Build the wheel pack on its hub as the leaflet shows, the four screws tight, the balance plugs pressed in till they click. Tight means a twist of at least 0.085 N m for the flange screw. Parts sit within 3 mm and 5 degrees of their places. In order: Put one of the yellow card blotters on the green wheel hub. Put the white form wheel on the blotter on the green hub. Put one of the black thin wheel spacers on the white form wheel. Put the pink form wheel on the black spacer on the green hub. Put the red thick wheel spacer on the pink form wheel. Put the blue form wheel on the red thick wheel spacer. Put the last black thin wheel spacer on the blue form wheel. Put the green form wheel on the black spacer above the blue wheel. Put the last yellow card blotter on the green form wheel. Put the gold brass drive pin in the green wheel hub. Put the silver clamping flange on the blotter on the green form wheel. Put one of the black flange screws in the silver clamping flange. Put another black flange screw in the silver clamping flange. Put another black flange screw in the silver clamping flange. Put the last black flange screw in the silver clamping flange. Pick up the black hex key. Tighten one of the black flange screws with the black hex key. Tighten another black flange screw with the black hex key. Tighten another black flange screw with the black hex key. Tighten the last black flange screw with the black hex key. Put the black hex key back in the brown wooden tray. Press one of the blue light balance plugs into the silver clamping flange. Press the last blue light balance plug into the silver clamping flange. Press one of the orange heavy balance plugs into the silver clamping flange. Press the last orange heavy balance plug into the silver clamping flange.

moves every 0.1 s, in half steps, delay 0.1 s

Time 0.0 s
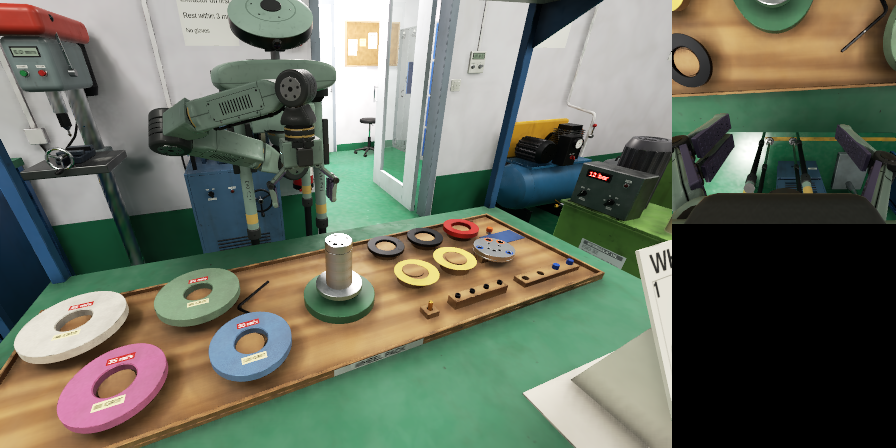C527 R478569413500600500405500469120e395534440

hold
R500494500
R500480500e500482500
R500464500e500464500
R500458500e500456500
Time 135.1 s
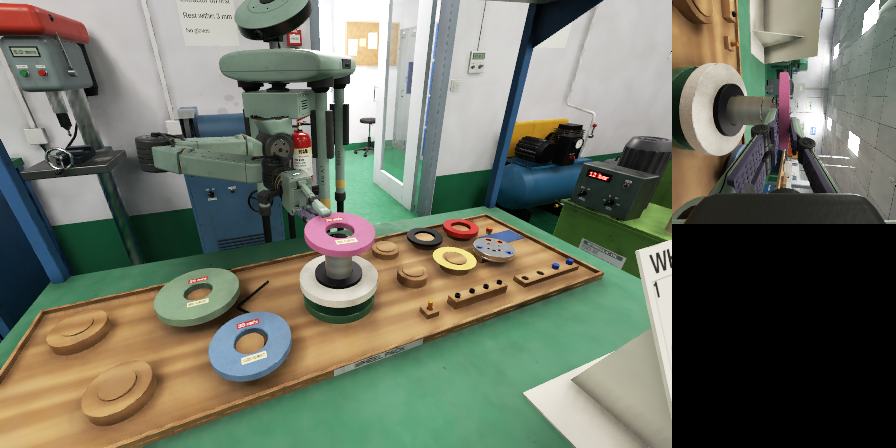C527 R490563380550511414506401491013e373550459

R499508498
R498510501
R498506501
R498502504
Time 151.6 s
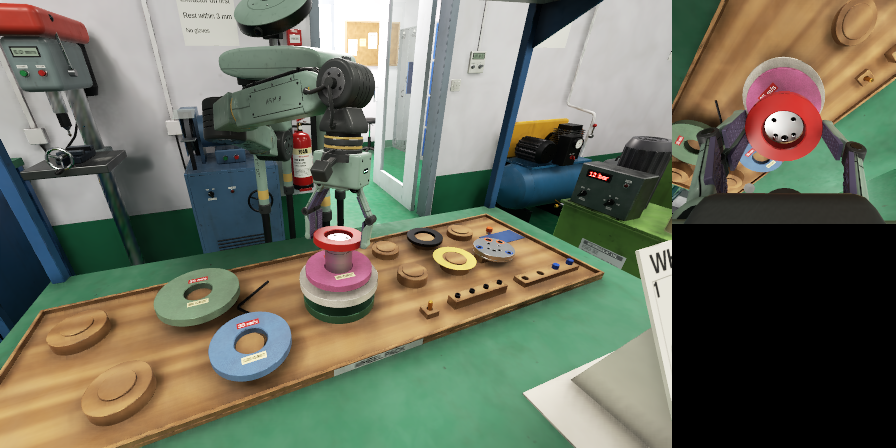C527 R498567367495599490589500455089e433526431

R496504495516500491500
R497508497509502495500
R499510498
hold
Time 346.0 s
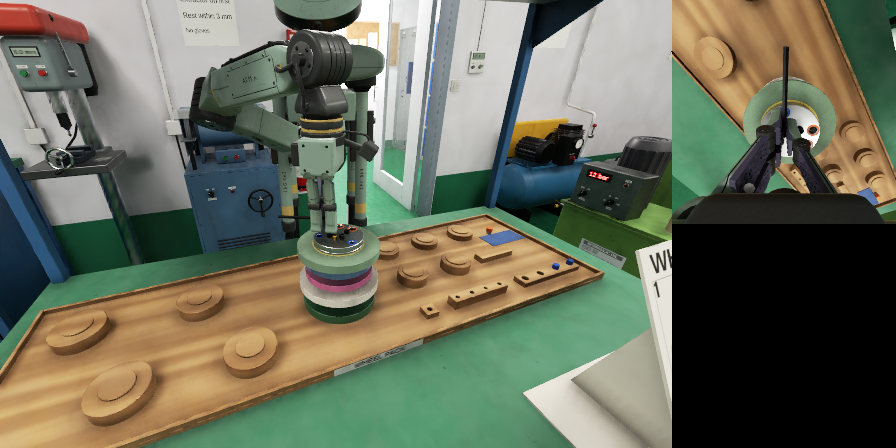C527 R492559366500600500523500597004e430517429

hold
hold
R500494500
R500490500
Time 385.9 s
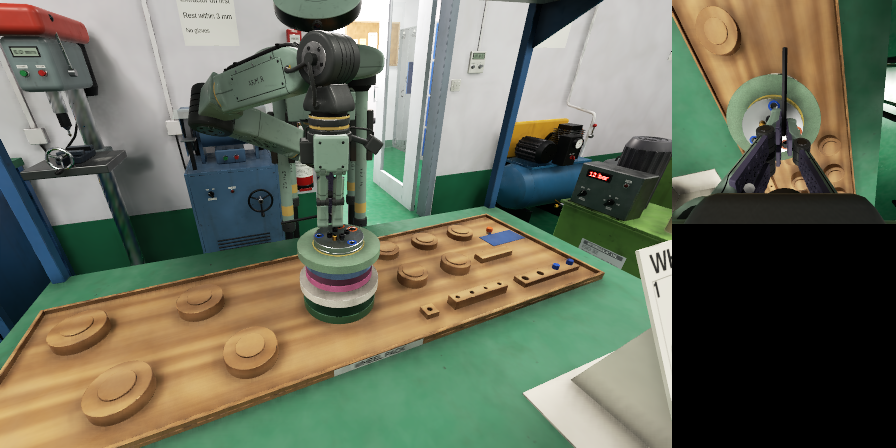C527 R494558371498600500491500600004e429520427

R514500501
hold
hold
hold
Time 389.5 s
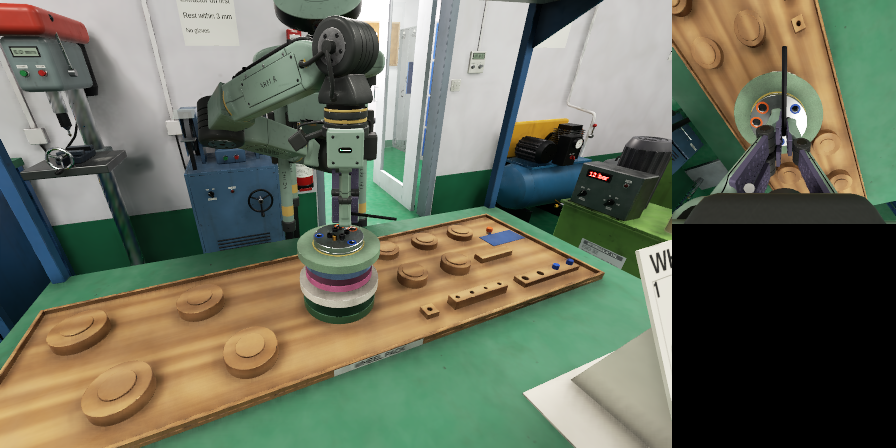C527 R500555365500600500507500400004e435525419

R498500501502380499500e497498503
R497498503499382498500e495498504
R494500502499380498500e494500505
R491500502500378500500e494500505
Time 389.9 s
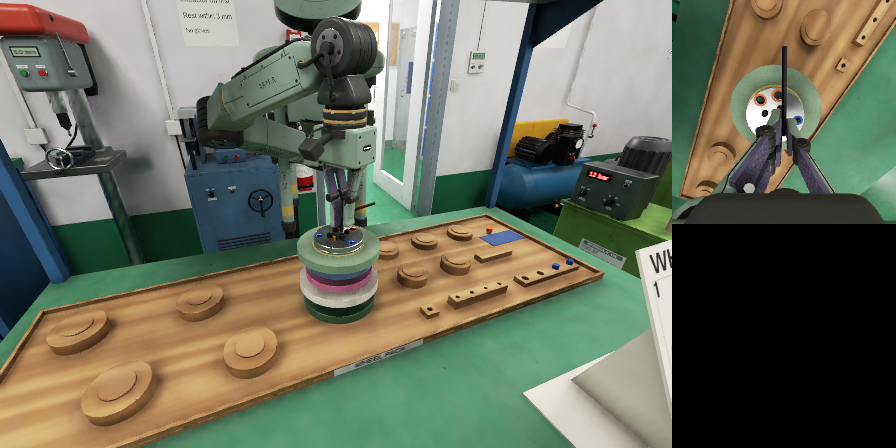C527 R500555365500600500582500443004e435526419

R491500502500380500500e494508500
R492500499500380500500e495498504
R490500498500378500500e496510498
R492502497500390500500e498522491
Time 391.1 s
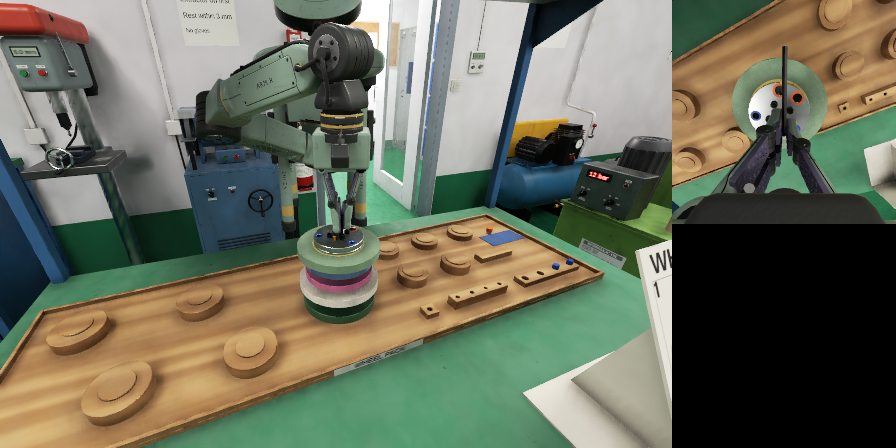C527 R499557365500600500599500483004e434523421

R506504498500618500500e508472512
R503504495502618499500
R502506493502618499500e506490500
R502506490503618500500
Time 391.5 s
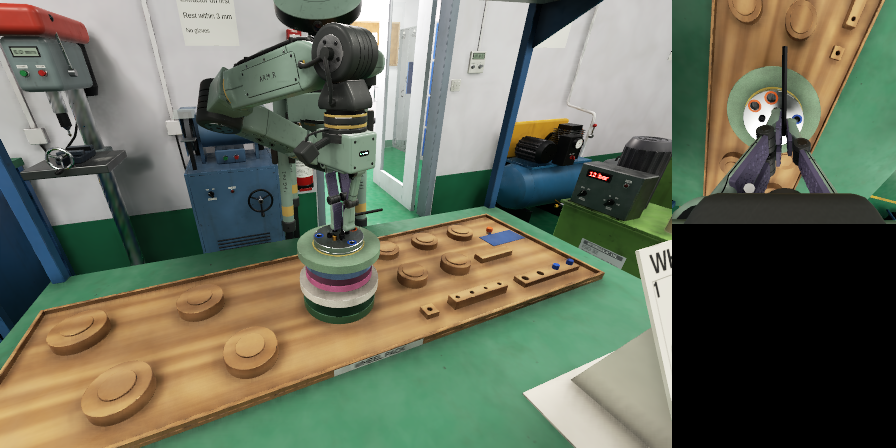C527 R501557364501600500552500415004e435518423

R502506490501620502500e506504492
R501506492501618502500e506502495
R499506493500618500500e502506496
R498506494500618500500
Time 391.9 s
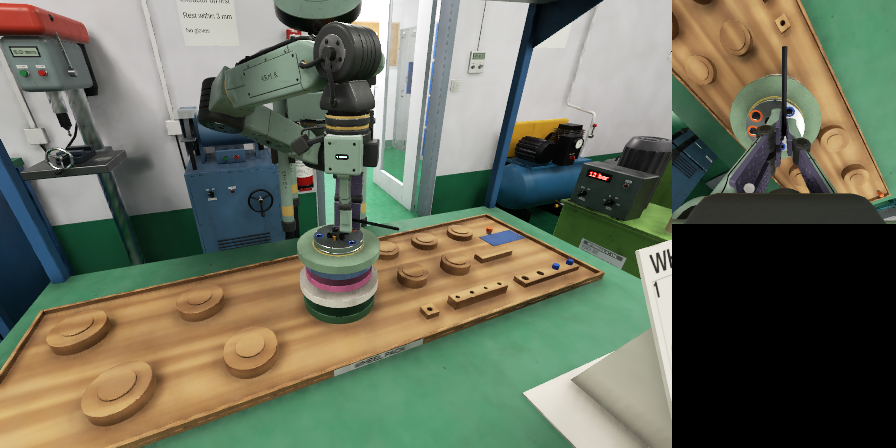C527 R501557363500600501468501405004e437517422

R493506495500616500500e494506500
R492506497500616500500e493506501
R490506498500614500500e494508500
R490506498500616500500e495502504
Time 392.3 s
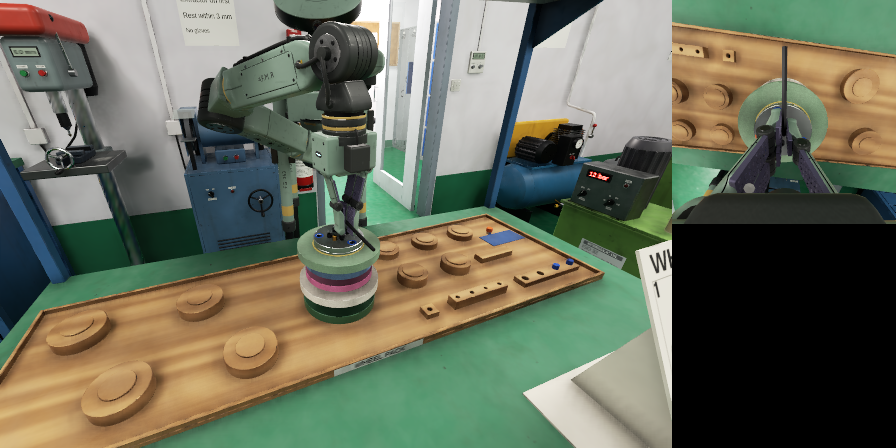C527 R500557361500600500412500453004e437518422

R490506501501616502500e494504502
R491506502501616502500e494502502
R491506505501616502500e493504504
R491504505501618502500e492500507
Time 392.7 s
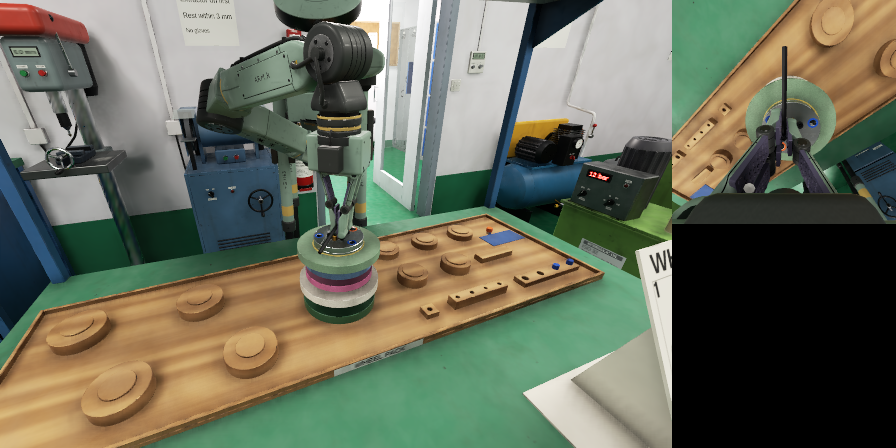C527 R498557361500600500411500546004e436518423

R492504507501616502500e493502504
R494504508501616502500e494496508
R497504508500616500500e495488512
R498506510501610502500e496488511
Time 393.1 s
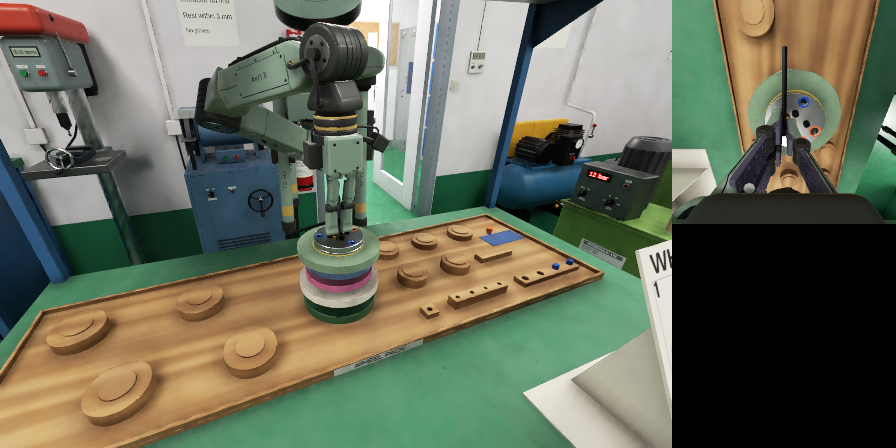C527 R497557363500600500476500597004e434518424

R498506507501572502500e498496504
hold
R498506501501504502500
hold
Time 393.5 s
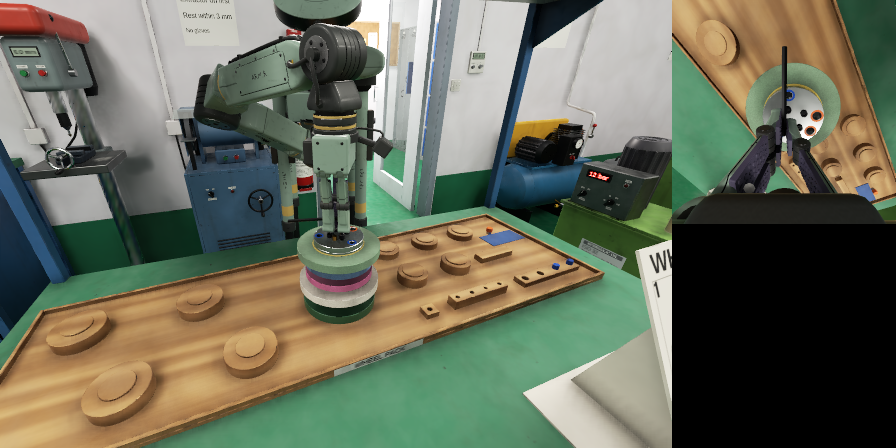C527 R497557363500600500518500598004e434516426

hold
R498498501
R499490498501490502500
R497490497501448502500
R500494494500404500500e500532479
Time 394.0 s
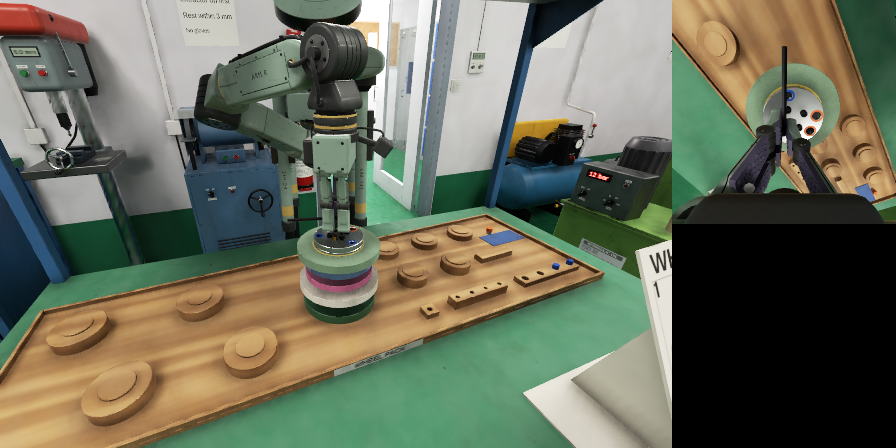C527 R497557363500600500516500599004e434516425

R503500492500382500500e503534476
R506500492500380500500e506532476
R508500493500378500500e508534475
R506500495500378500500e507532478
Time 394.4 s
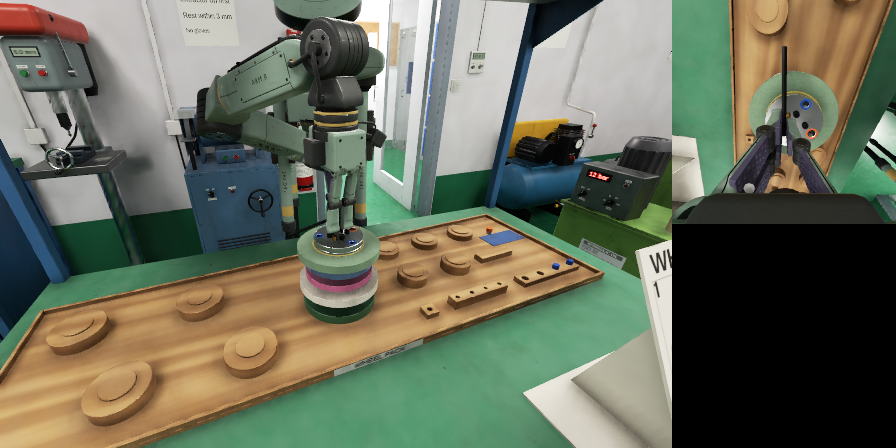C527 R497556362500600500442500582004e435523421

R507500496500378500500e508506491
R509500498500380500500e506502495
R508498501500376500500e506492500
R507502502500378500500e503496500
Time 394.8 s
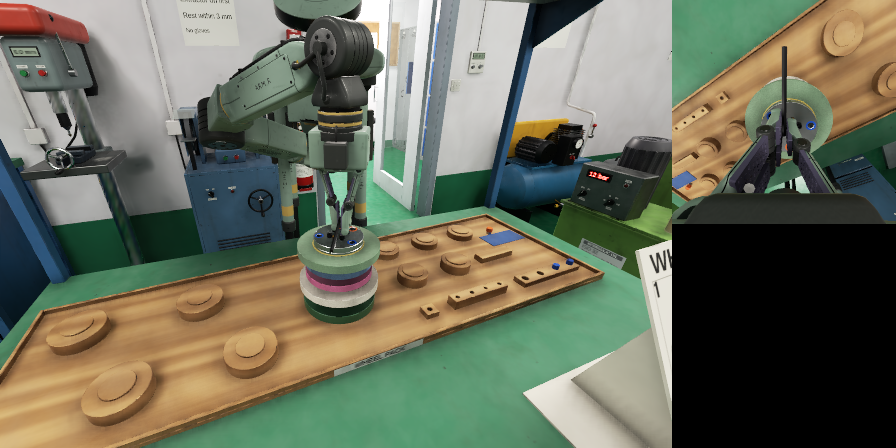C527 R499556361500600500400500506004e436526418

R505500503500380500500e502506496
R507500505500380500500e502502499
R505502506500380500500e500504497
R504500507500378500500e498494504
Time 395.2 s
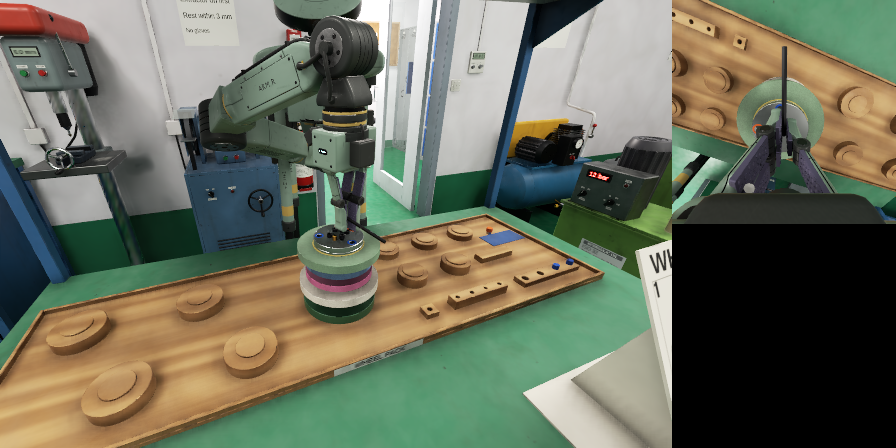C527 R500556362500600500433500425004e437526417

R502502509500378500500e497500503
R501500510500376500500e494494508
R498500510502380499500e493502504
R497500508502382499500e494500505
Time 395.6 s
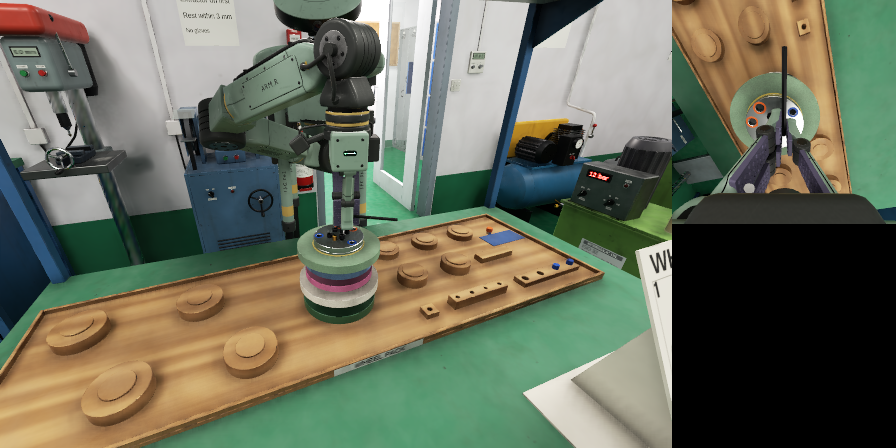C527 R501556363500600500506500400004e436526418

R495502507500378500500e493504504
R494500505500378500500e492498507
R493500504502378499500e494500505
R491500502502378499500e492500507
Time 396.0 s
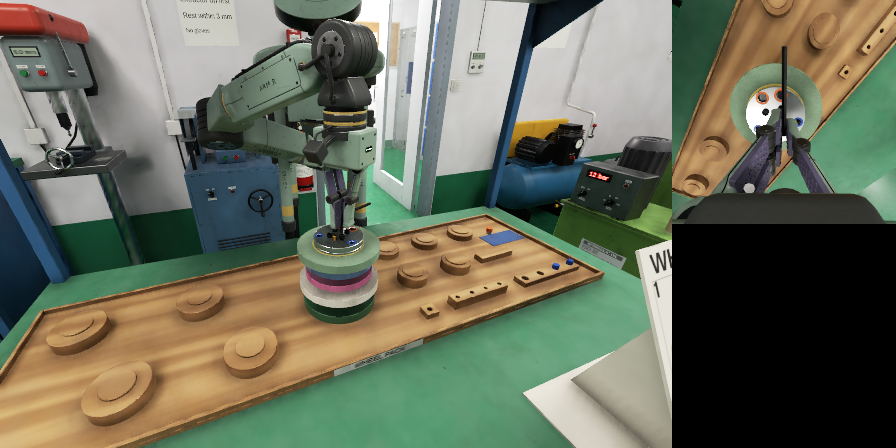C527 R500556365500600500581501442004e435526419

R492500499499378498500e493504504
R492500499499386498500e495514497
R496506498500428500500
R499512498501482502500
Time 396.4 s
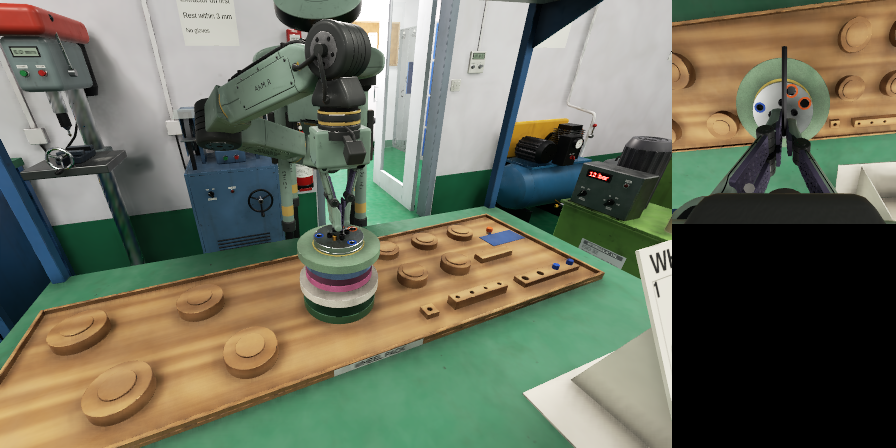C527 R498556365500600500593500536004e433527419

R503510500501546502500e500488506
R507506502500594500500e500472513
R508504501500620500500e503464516
R509504498501624502500
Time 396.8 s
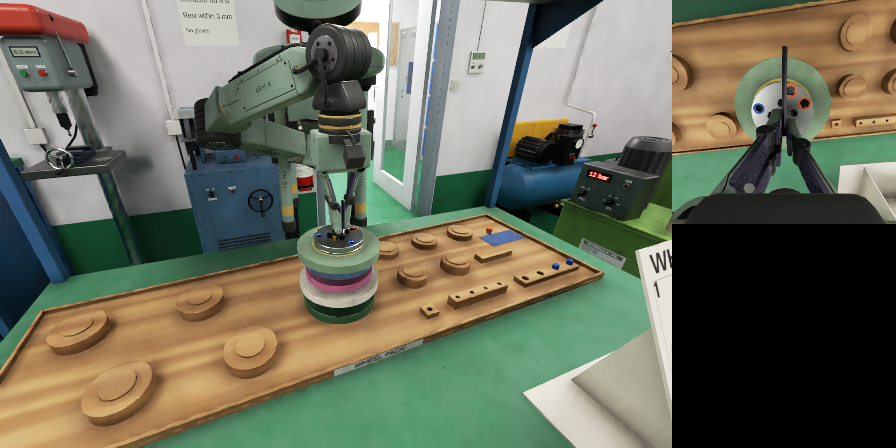C527 R499557365500600500599500515004e433526420

R507504496501622502500
R506504495500624500500
R505504493500624500500
R503504492500626500500e505488503
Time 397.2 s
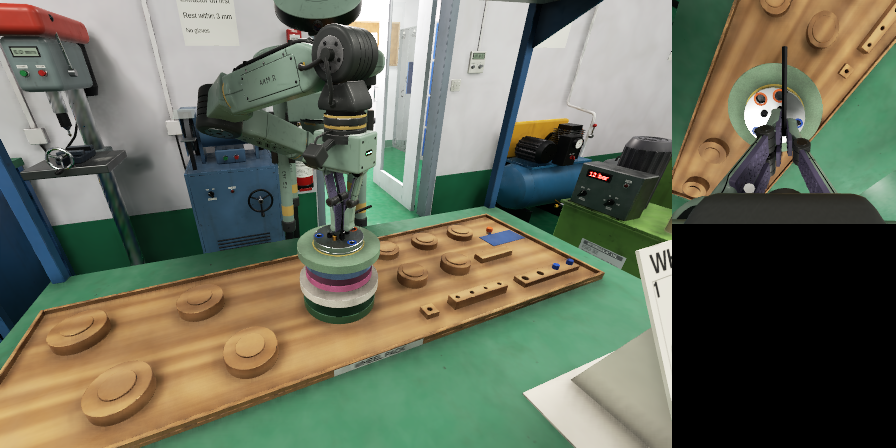C527 R500557365500600500573500432004e435520422

R502506493500624500500e504496499
R499506493500624500500e503500497
R498506491501622502500e503502497
R496506493501622502500e503502497
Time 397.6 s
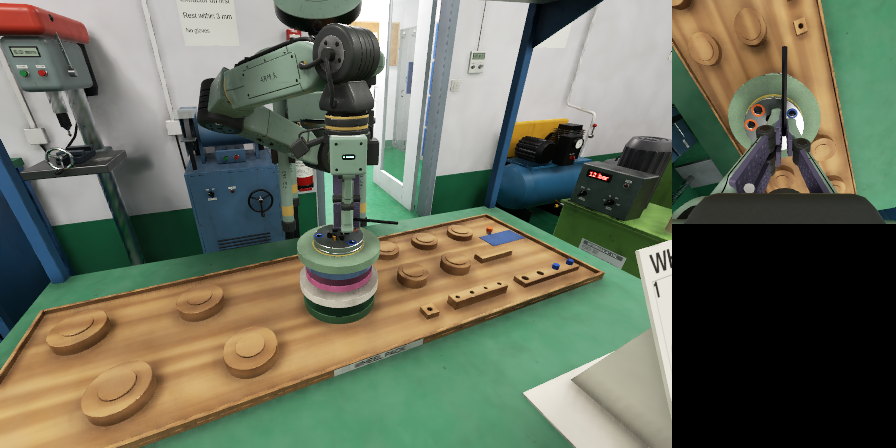C527 R501557363501600500491500400004e436518422

R493506492500622500500e500502500
R492506494500622500500e496502501
R490506498501622502500e494508500
R490506498501624502500e494502502
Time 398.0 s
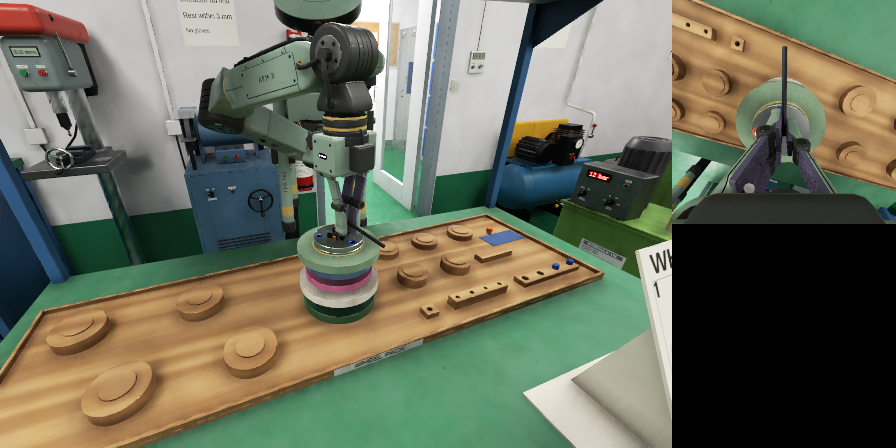C527 R500557362501600500417501444004e437518422

R490506501501624502500e493506504
R490506504500624503500e492498507
R490506506500626503500e491504505
R491506508501624502500e492498509
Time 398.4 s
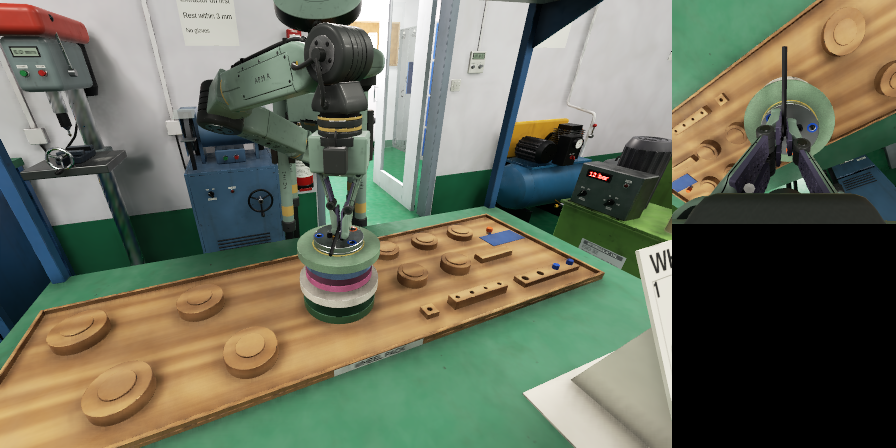C527 R498557361500600500404500530004e436518422

R492506509503624500500e494494511
R494504511501624502500e493504504
R496506511501624502500e494500505
R496506511501614502500e498482513
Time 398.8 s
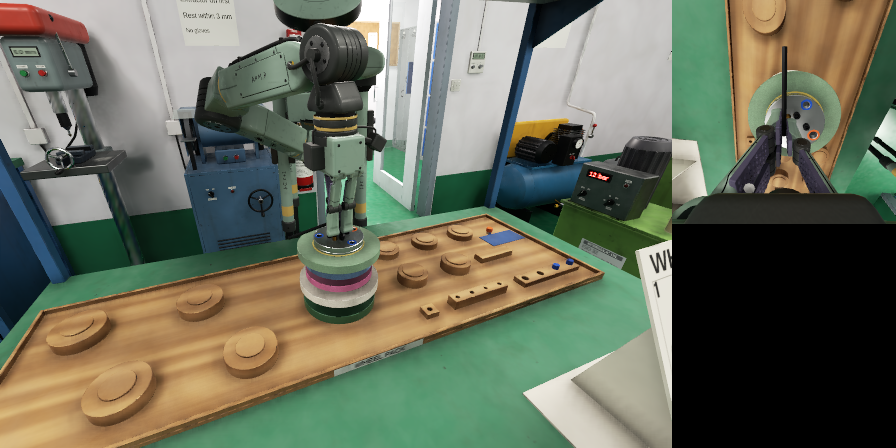C527 R497557362500600499465500594004e434518424

R499506508501574502500e500480513
R498506504501528502500
hold
hold
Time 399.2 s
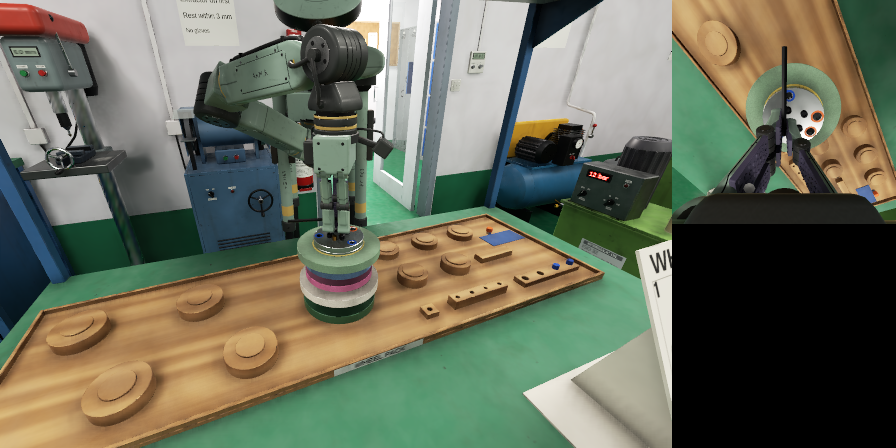C527 R497557364500600499518501598004e434515426

R498498501
R498492501503492500500
R499490498501450502500
R500494494500404500500e501528480
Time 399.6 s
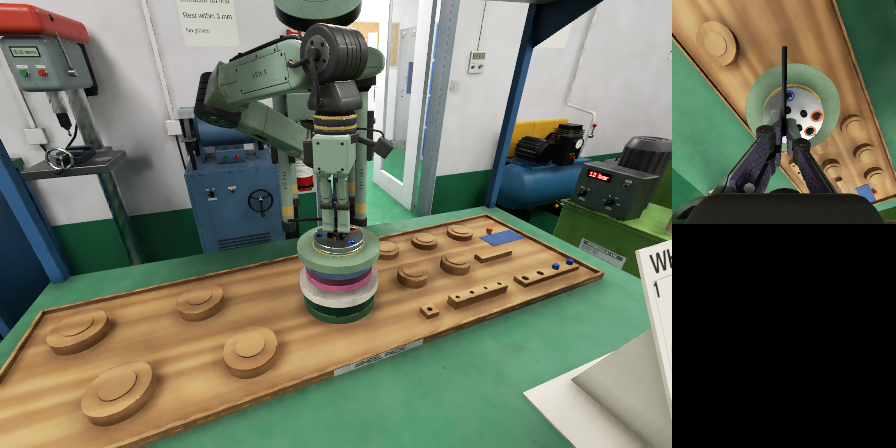C527 R497557364500600500517500599004e434515426

R502500490500382500500
R505500490500378500500e505538472
R506500492500380500500e508530475
R508500493500380500500e507526481
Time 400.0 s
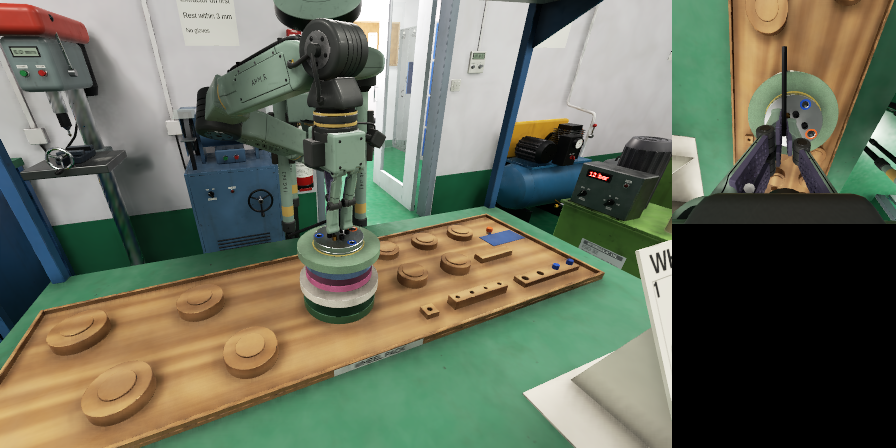C527 R497556362500600500442500582004e434522421

R507500496500380500500e508516485
R509500498500376500500e508504493
R510500499500378500500e506508492
R510502502500378500500e505500496
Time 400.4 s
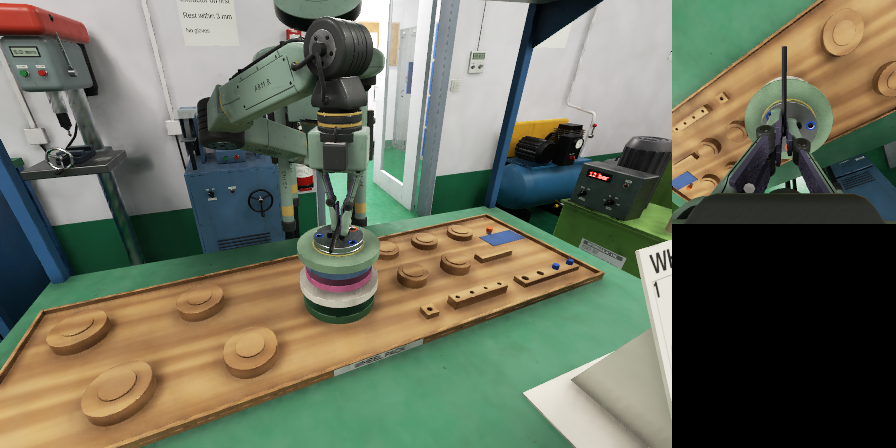C527 R499556361500600500400500507004e436526418

R508502503500380500500e502500499
R505500506500378500500e501496502
R505500506500380500500e498500501
R504500507500378500500e498502501
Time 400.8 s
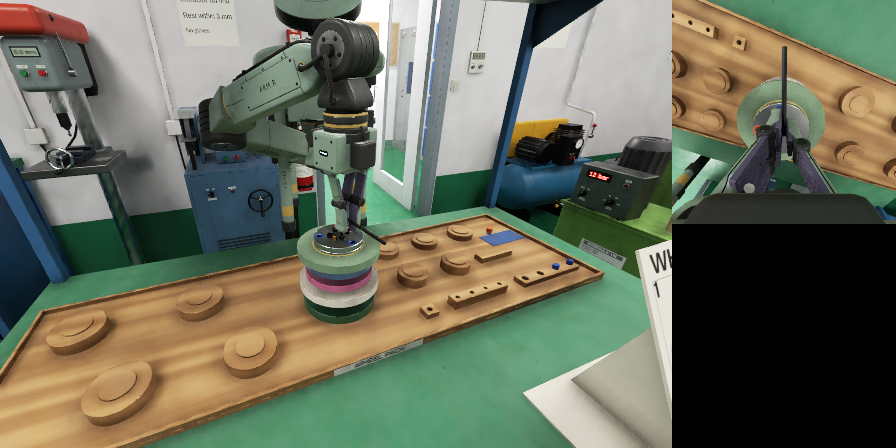C527 R500556362500600501433500426004e437526417

R502500509500378500500e497498503
R499500508500376500500e495498504
R498500507502378499500e492498507
R497500508502378499500e494508502
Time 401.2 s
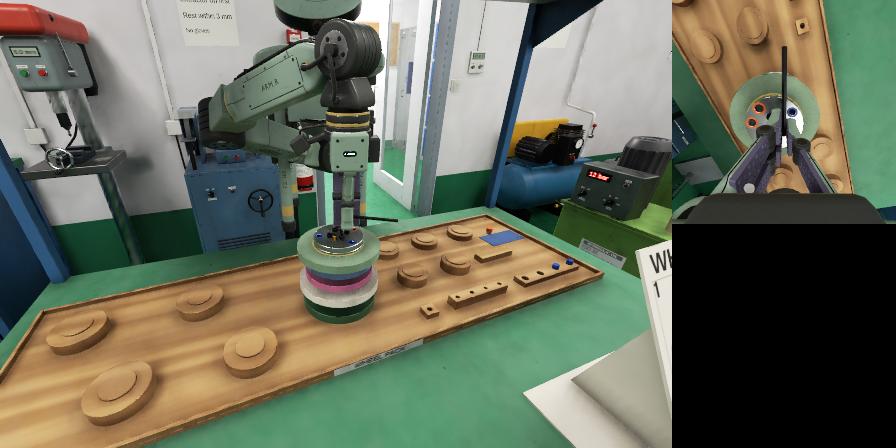C527 R501556363500600500516500401004e436526418

R495500507500378500500e492498507
R494500505500380500500e491504505
R493500504502378499500e492494509
R491502502502380499500e494502505
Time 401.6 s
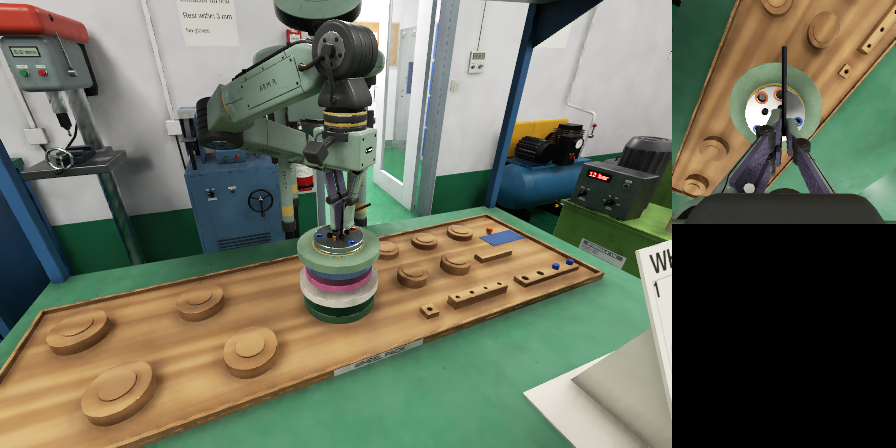C527 R500556365499600500587501451004e435526419

R491498502500378500500e494494508
R493500501499386498500e494504502
R494504500500428500500
R499512498500480500500
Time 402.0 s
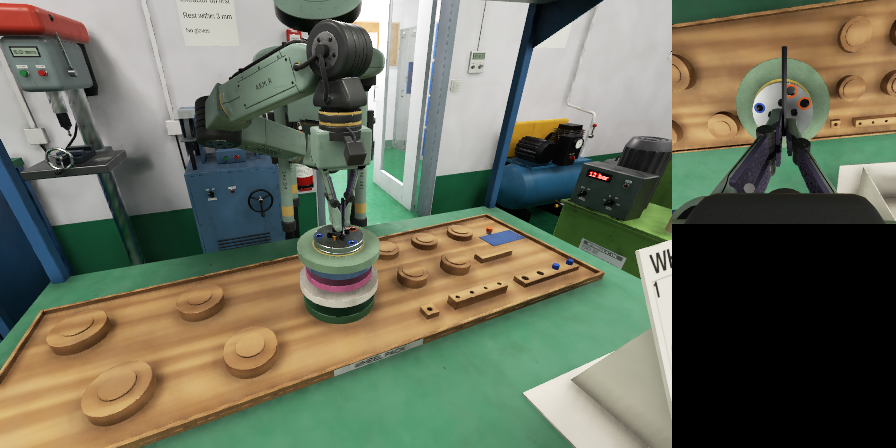C527 R498556365500600500594500535004e433526420

R503510500500546500500e500488506
R507506502500594500500e500472513
R508504503500616500500
R508502501501622502500
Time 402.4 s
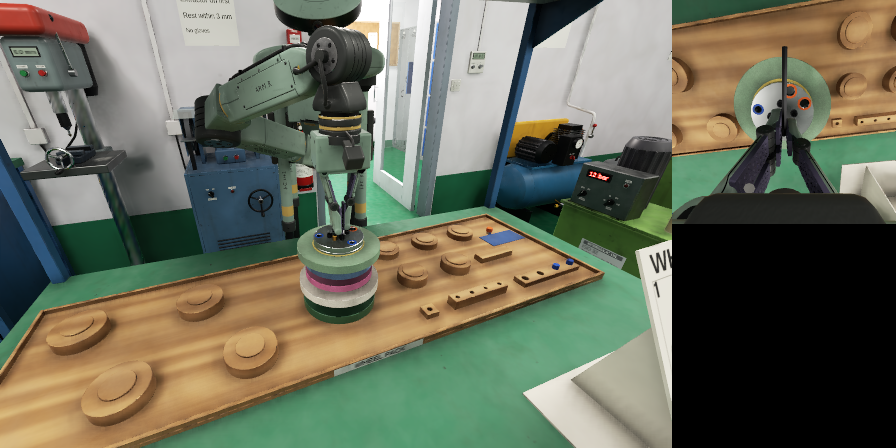C527 R499558365500600500597500523004e433525421

R509502498503624500500
R507502496502620499500e510468512
R506502495500622500500e507482505
R505500493500624500500e506496498
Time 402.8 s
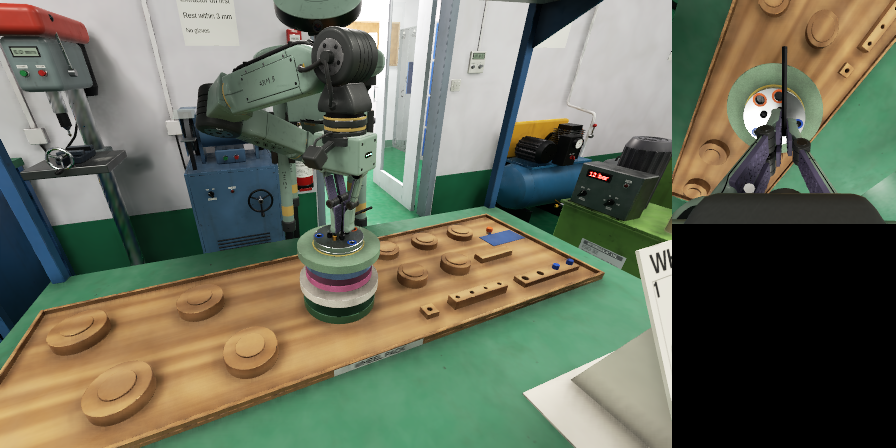C527 R500558365500600501572500431004e435519423

R502500493500624500500e505504493
R501500492500622500500
R498500491501624502500e505502496
R496500493501624502500e503502497
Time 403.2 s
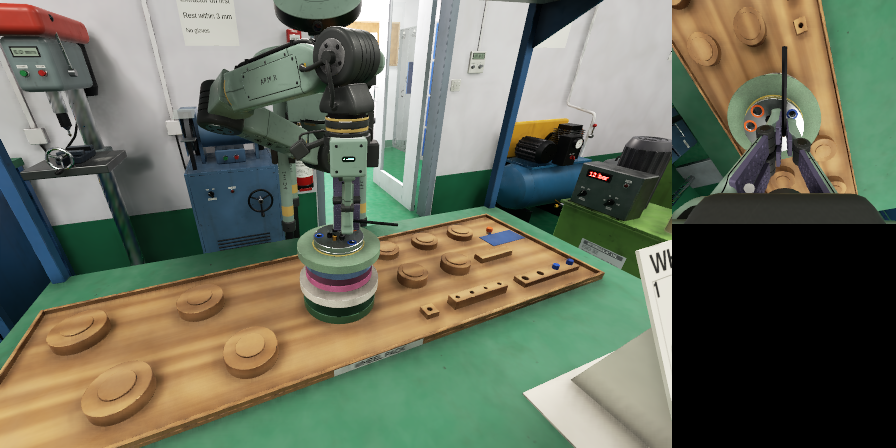C527 R501558363500600500491500400004e436518422

R495500494500622500500e500504497
R492502494498622501500e498498501
R492502497498622501500e497502500
R492502499501620502500e497500503
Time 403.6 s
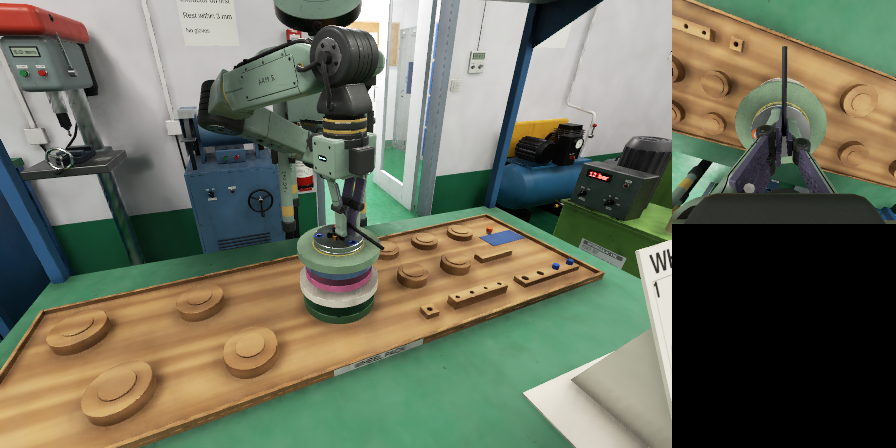C527 R500558361500600500416500446004e437518422

R490502501500620500500e494500505
R491502502500622500500e494498505
R491502505501622502500e493502504
R492502507501620502500e495496507
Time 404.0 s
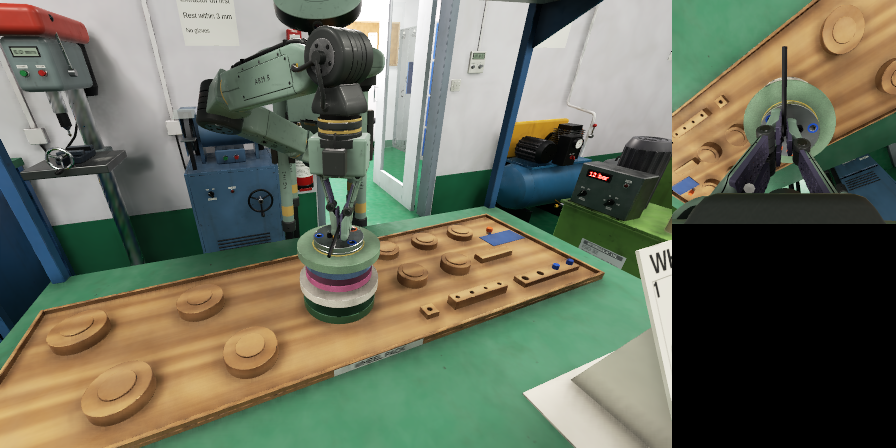C527 R498558361500600500405500532004e435518423

R494502508501622502500e494500505
R495502510501622502500e494502505
R497502508501620502500e495492510
R498502510500612500500e494500505
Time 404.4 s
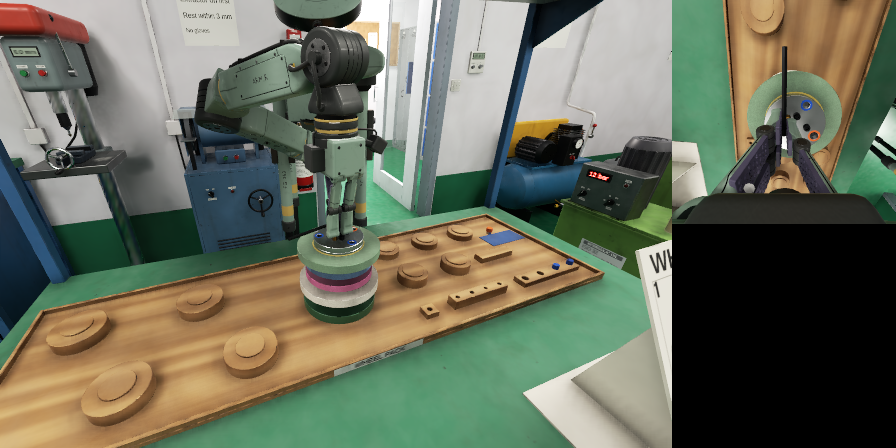C527 R497558362500600500466500594004e434518424

R500502506500570500500e496506501
R500502503501528502500
R498502501
R498502501500500500500
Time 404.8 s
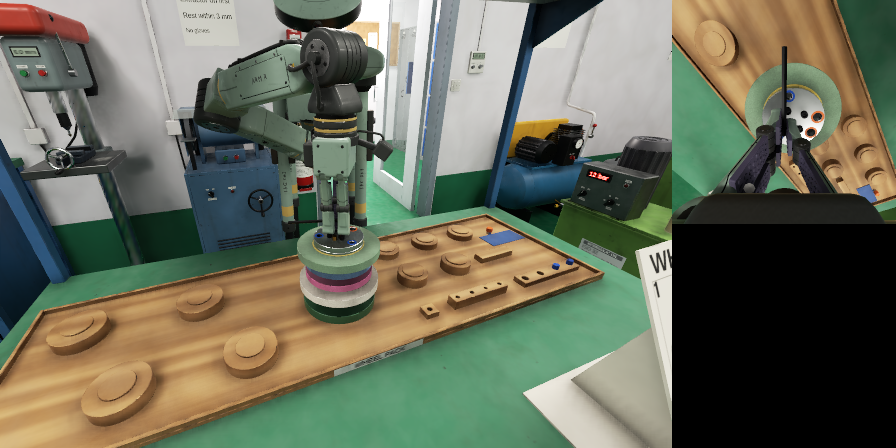C527 R497558363500600500519500598004e434518425

hold
R498500501
R498494501
R498486501501490502500
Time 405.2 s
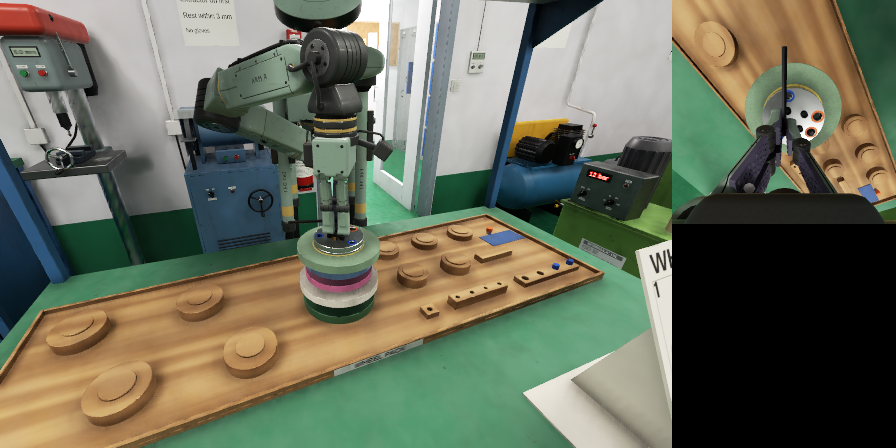C527 R497558364500600500520500598004e433518425

R499484498500450500500
R502492493502404499500e501528480
R504500489502382499500e505536475
R505502490500380500500e506534476
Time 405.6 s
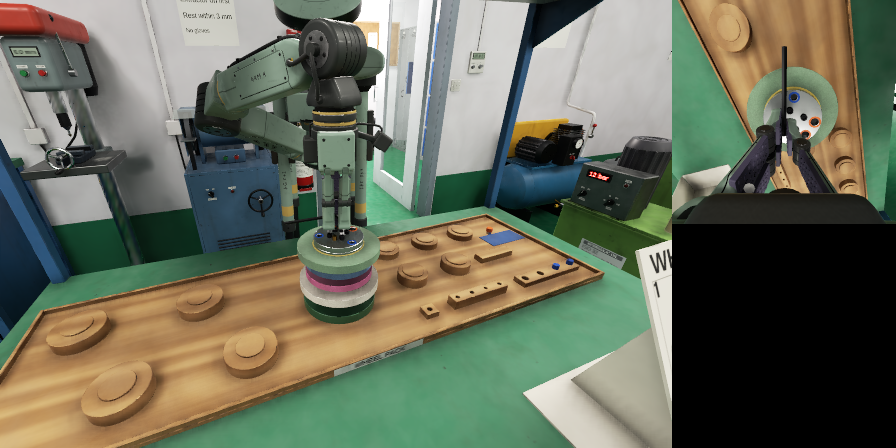C527 R497556363500600500483500599004e434520423

R505500493498380501500e507532478
R506500495498380501500e507514486
R509502495500378500500e508502493
R510500496500376500500e508502493
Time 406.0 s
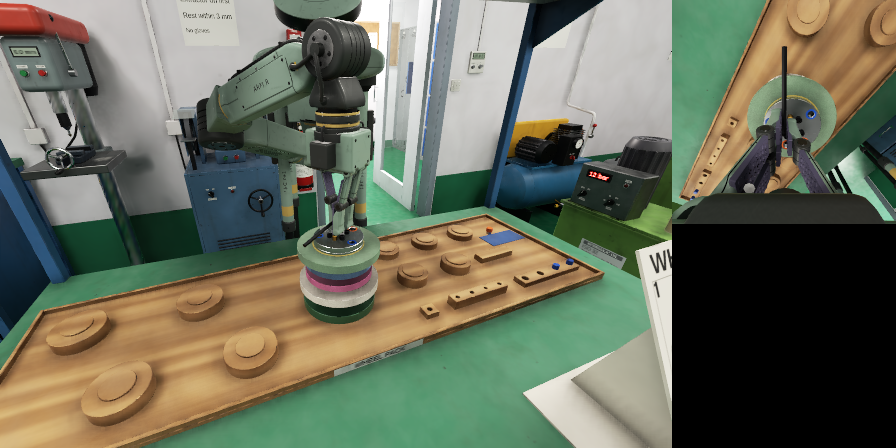C527 R498556362500600500413500550004e435526418

R510500499500380500500e506496498
R507500502500380500500e503506495
R507500505500378500500e502500499
R507500505502378499500e500500500
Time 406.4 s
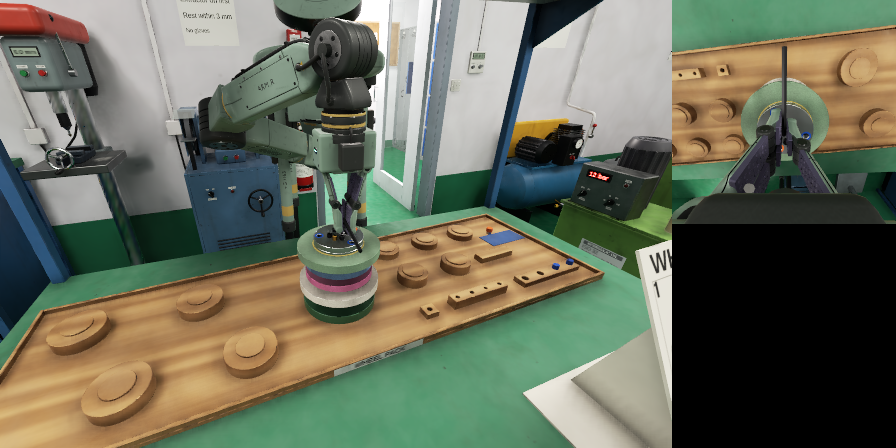C527 R500556361500600500407500463004e437526417

R505500506500376500500e500496503
R504500507500378500500e498496504
R501500510500378500500e497494505
R501500510502376499500e494498505
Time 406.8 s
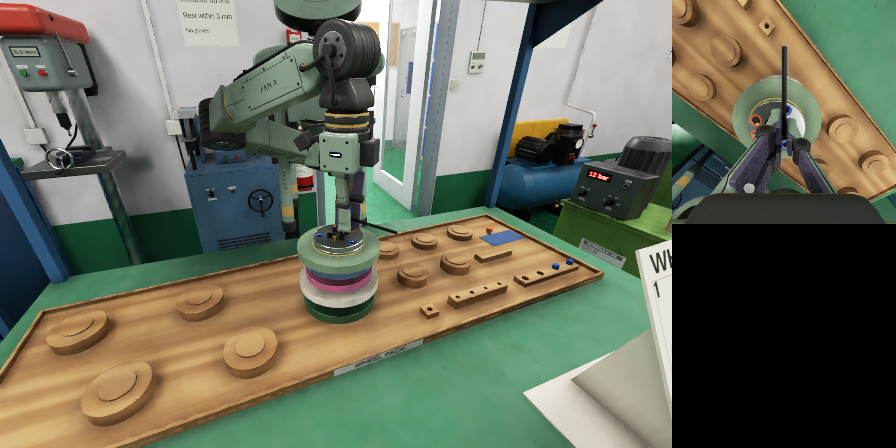C527 R501556363500600500470500405004e437526417

R499500508500378497500e493508501
R497502508499378498500e493502504
R494502505500376500500e494500505
R494498505500380500500e495494507
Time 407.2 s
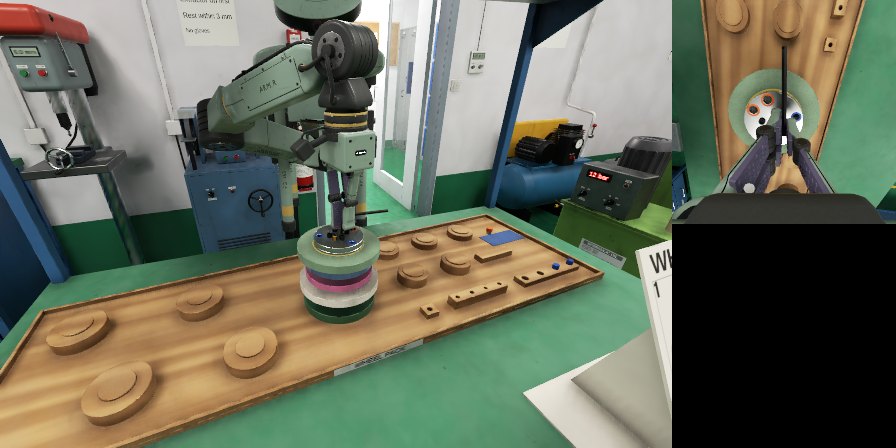C527 R500557364500600500557500418004e435526418

R493498504500380500500e494504502
R491500502500380500500e492498507
R490502501502380499500e494506502
R492500499500388500500e498518494
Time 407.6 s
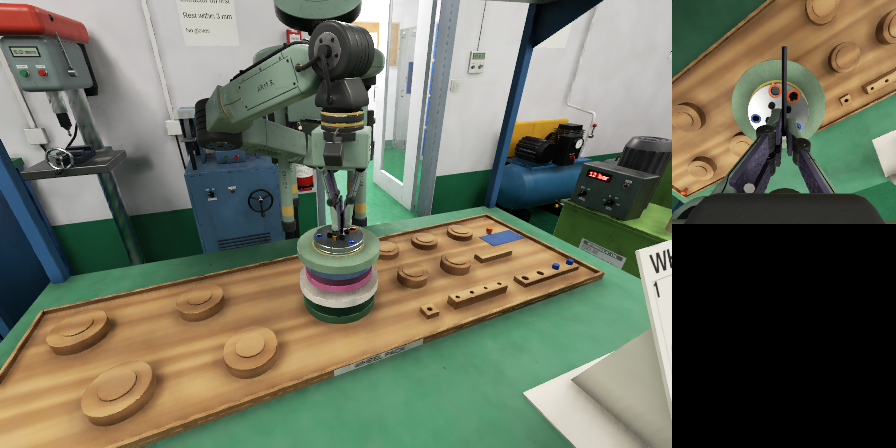C527 R499557365500600500600500493004e434526419

R496506498500428500500
R500512500500482500500
R506508500500544500500e498492504
R506504500500594500500e502472511
